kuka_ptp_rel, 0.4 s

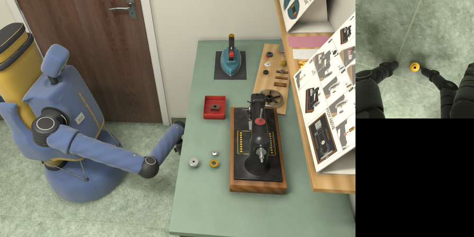R joints 70 5 -101 85 -74 -31 -126, 695 168 28, 21 -1 -98, 42 -90 10, 106, tips 0 -51 176, 15 127 155, -15 28 178. Torso joints 80. Base. Camera 1082 -1147 1801, -21 68 -70, 97 21 -9

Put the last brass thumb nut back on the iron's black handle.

PTP_REL {A1 4.00, A2 -4.46, A3 -4.22, A4 -11.80, A5 -0.98, A6 21.69, A7 -5.68}
GRIP(109.1)
